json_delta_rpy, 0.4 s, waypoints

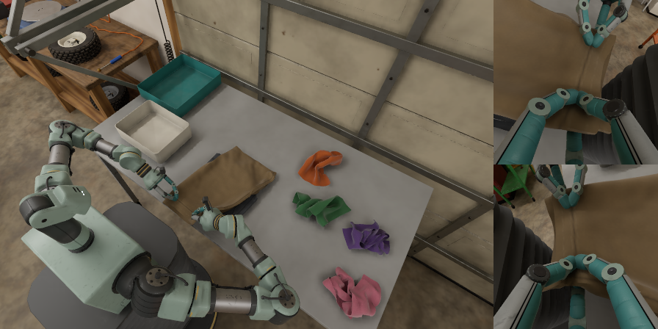R 340 -59 910, -3 82 -58, 68 -40 -61, 1, tips 0 -5 148, 6 2 148, -10 10 148. L 346 70 910, 3 -82 -58, -65 -45 61, 1, tips 0 6 148, 7 1 147, -10 -9 150. Base. Camera 82 -497 1959, 46 33 -83, 58 -82 0

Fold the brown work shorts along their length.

{"right": {"position": {"x": -5.9, "y": -1.7, "z": 2.2}, "rotation": {"roll": -0.2, "pitch": -0.3, "yaw": -0.1}, "grip": 0.00, "thumb": {"thumb_x": 0.0, "thumb_y": 13.4, "thumb_z": -7.6}, "index": {"index_x": -14.8, "index_y": -7.1, "index_z": -9.8}, "middle": {"middle_x": 13.3, "middle_y": -11.7, "middle_z": -8.9}}, "left": {"position": {"x": -5.8, "y": 2.4, "z": 2.3}, "rotation": {"roll": 0.1, "pitch": -0.3, "yaw": 0.1}, "thumb": {"thumb_x": 0.0, "thumb_y": -12.6, "thumb_z": -6.8}, "index": {"index_x": -15.9, "index_y": 4.7, "index_z": -9.1}, "middle": {"middle_x": 18.3, "middle_y": 13.8, "middle_z": -11.9}}, "base": {"forward": -73.9, "left": 3.0, "turn_left": 0.0}}
